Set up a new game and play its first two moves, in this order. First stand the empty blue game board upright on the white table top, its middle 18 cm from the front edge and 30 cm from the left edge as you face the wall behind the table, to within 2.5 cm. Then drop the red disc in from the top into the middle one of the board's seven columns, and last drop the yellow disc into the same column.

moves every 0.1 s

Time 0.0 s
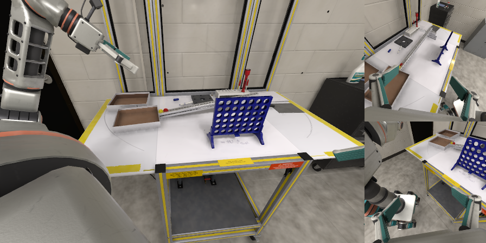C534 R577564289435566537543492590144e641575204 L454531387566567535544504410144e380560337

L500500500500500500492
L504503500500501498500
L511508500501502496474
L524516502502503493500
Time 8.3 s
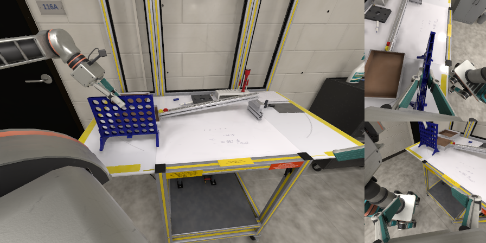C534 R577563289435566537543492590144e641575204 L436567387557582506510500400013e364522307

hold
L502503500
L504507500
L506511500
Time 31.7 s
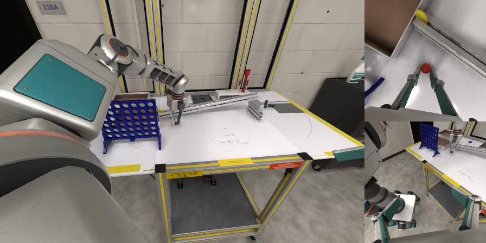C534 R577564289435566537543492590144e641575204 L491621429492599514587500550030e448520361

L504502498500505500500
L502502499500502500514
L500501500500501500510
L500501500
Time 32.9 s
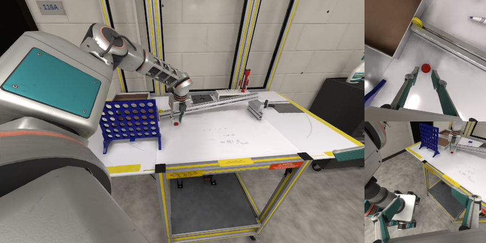C534 R577564289435566537543492590144e641575204 L491617428486594531590499543040e447513358

L501495499522506509500e497493497
L501495499523506509500e500498499
L502495499523505509500e502503501
L502496499523505509500e504507503
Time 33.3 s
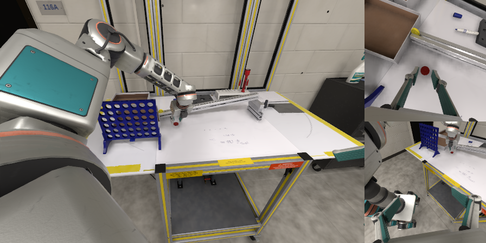C534 R577564289435566537543492590144e641575204 L492615428480582554593498537040e446512358

L501496498522505509500e508509504
L501496499521505509500e512510504
L502497499517504507500e512508503
L502498499513503505500
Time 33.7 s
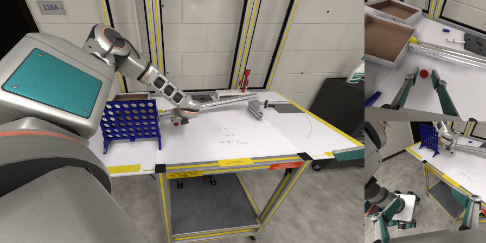C534 R577564289435566537543492590144e641575204 L492614427476565573595499531040e449515359

L501498500508502503500
L500499500e503503501
L500500500502500501500
hold
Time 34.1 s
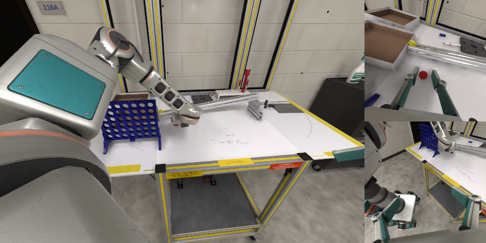C534 R577564289435566537543492590144e641575204 L492614427476559577595500530040e451516359

hold
hold
L498505503
L497510506
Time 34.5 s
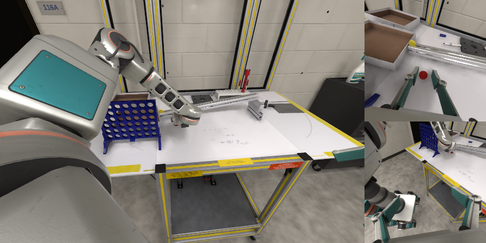C534 R577564289435566537543492590144e641575204 L492614427476558578595500530040e451517359

L496515507
L496516507
L497515504
L499512503
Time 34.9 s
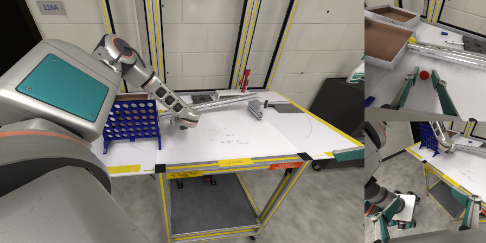C534 R577564289435566537543492590144e641575204 L491619429475558577595500530040e451520360

L500509501
L501506500499501500500
hold
L500501500500501500478
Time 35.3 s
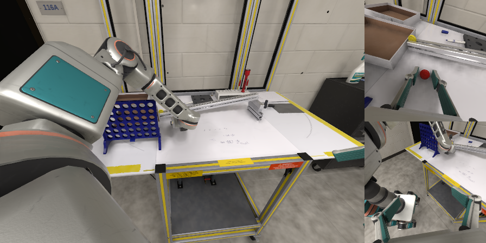C534 R577564289435566537543492590144e641575204 L491621430476559577595500530040e452522361

L500501500500500500500
hold
hold
hold
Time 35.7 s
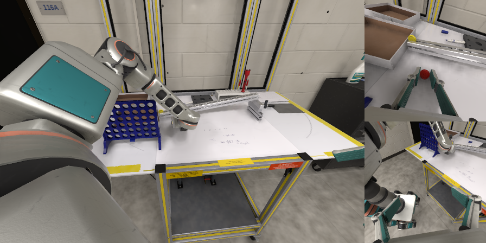C534 R577564289435566537543492590144e641575204 L491621430476558577595500530030e452522361

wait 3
L500493499
L500483498499500500500
L501465497498500499500
L501450495497500499500
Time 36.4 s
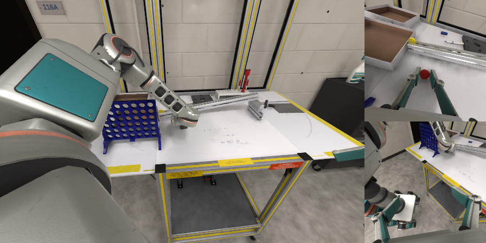C534 R577564289435566537543492590144e640575204 L491617429476559577596500530030e450518360

L499439494497500499500
L496434494496500499500
L491435493492501499500
L486437493487501498500
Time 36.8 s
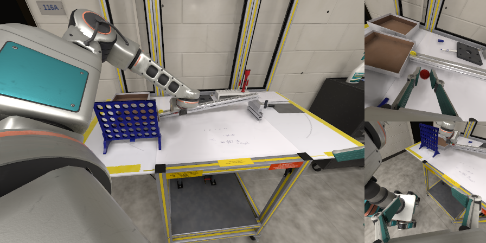C534 R577564289435566537543492590144e640575204 L490596427477563574596500529030e440506354

L480438492482502497500
L476438491480502496500
L474438491479502495500e455484478
L472437491479502495500e463487480
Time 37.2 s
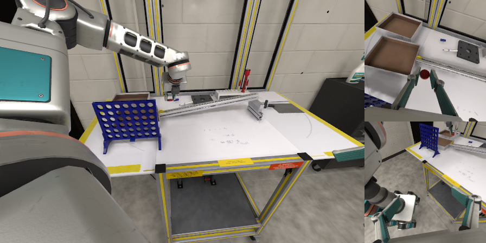C534 R577564289435566537543492590144e641575204 L483576425482578560596502526030e424497347

L472437491478502496500e474488482
L471439490478502496500
L471445487477502496500
L470453484477502496500
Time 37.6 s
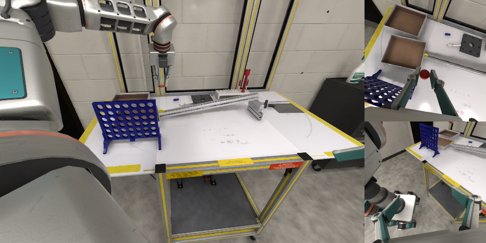C534 R577564289435566537543492590144e641575204 L473556421488591539597503523030e417493341

L470464482477502496500
L471473480477502496500
L471481479476502496500
L472486477476503496500
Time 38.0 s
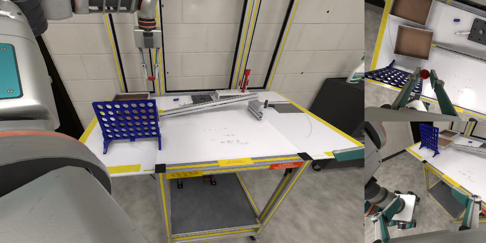C534 R577564289435566537543492590144e641575204 L463545415494599515598503520030e416491339

L472490477476503496500
L472493476476502496500
L473496477476502496500
L475500477476502496500
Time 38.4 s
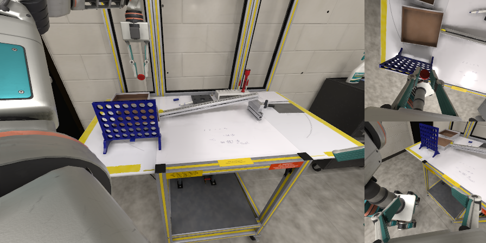C534 R577564289435566537543492590144e641575204 L454542407499599488599503515030e419490340

L474505476476502496500
L473511474476502496500
L473517473476502496500
L475522473476502496500
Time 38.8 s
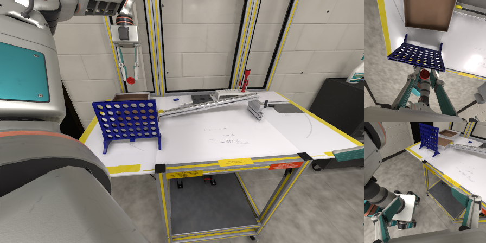C534 R577564289435566537543492590144e641575204 L446545399504593463599501512030e421492342

L478527476478502497500
L483529481482502497500
L489529488488502498500
L494527493e486516505
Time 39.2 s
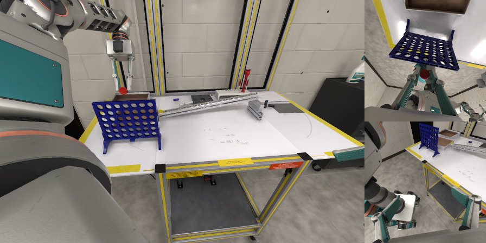C534 R577564289435566537543492590144e641575204 L439554392506582443600500510030e423497346

L497520497e485512503
L499512499500500500500e488508501
Le495503500
hold
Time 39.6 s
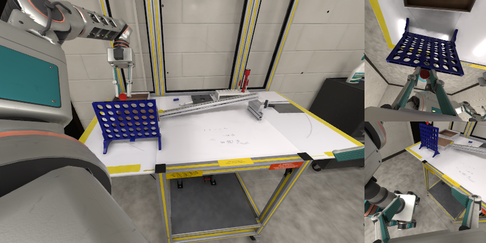C534 R577564289435566537543492590144e641575204 L439559392506581442600500509030e419500347

hold
hold
L499501500
L500502500
L501503501
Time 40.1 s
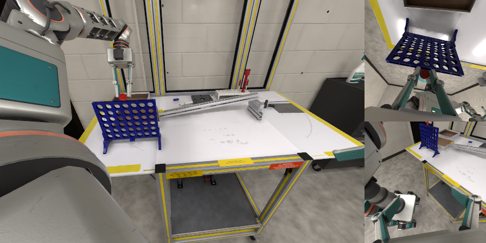C534 R577564289435566537543492590144e641575204 L439559392506581442600499509030e419500347

L501505501
L500505501
L500505500
L500505500
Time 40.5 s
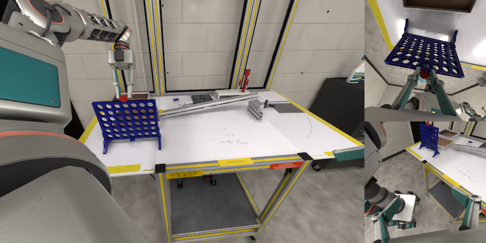C534 R577564289435566537543492590144e641575204 L439561392506581442600500509030e418501347

L500505500
L500505500
hold
L500502500
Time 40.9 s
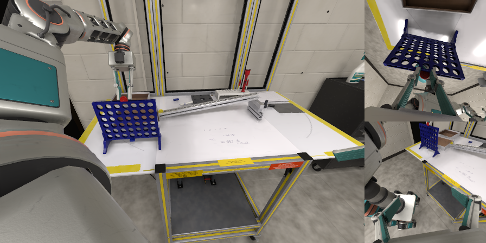C534 R577564289435566537543492590144e641575204 L439562392506581442600500509030e418502347

hold
hold
L500500500499500500515
L500500500499500500505
hold
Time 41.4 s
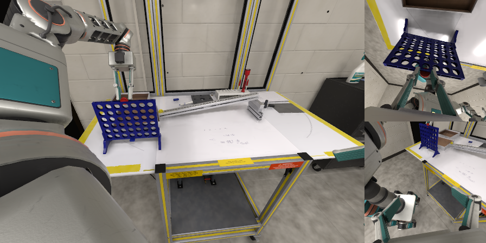C534 R577564289435566537543492590144e641575204 L439562392506581441600500509043e418502348

hold
L500496500
L500488500501500500500
L501478503504500501500
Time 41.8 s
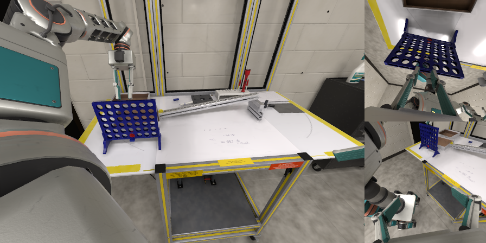C534 R577564289435566537543492590144e641575204 L439560392506581442600500509035e419501347

L502470508507500501500
L503470515511500502500
L504476523516500502500
L506484529520501502500
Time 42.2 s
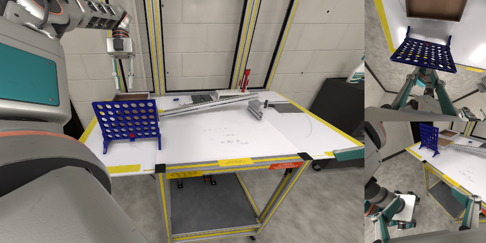C534 R577564289435566537543492590144e640575204 L440551397504588453600500509035e421496345

L507490533523500502500
L509494536524500503500
L511498537524500503500
L514503538524500502500
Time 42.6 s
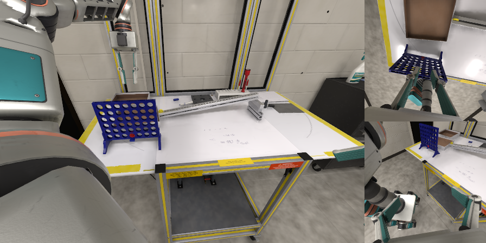C534 R577564289435566537543492590144e641575204 L443550408501597477600501509035e418495343

L516508539524501502500e483507498
L517514539524501502500
L518517540525501502500
L520521539525500502500
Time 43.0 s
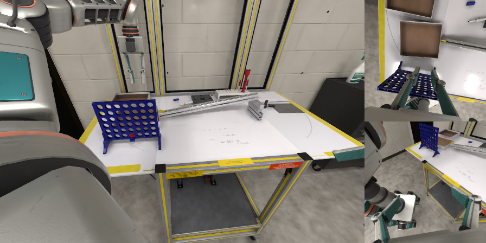C534 R577564289435566537543492590144e641575204 L448554421497600504600502508035e414498343

L521525538525500502500
L523533537523500501500
L525543536521501501500
L527551534519501501500
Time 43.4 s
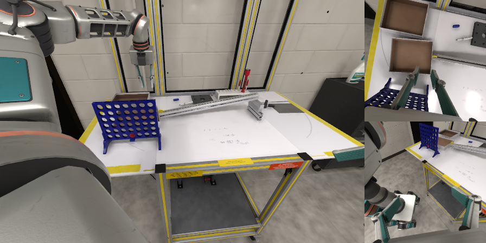C534 R577564289435566537543492590144e641575204 L456565434495596529600502509035e411502345

L527556531517501501500e502525515
L526558528516501501500e505525516
L524560527516501501500e507527517
L520561526514501501500
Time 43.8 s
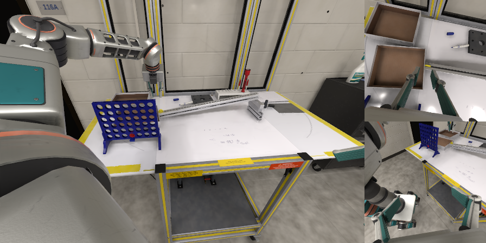C534 R577564289435567537543492590144e641575204 L464584443493589545600503509035e413510350

L513562524
L507554520
L502543515
L500528509
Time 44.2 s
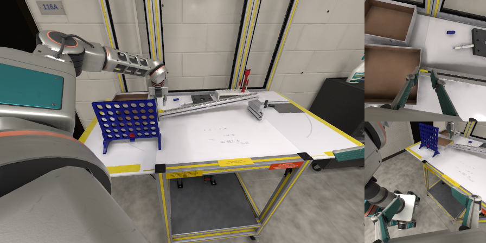C534 R577564289435567537543492590144e641575204 L467600450493586550600503509035e418517355

L499516505
L499508502
hold
hold
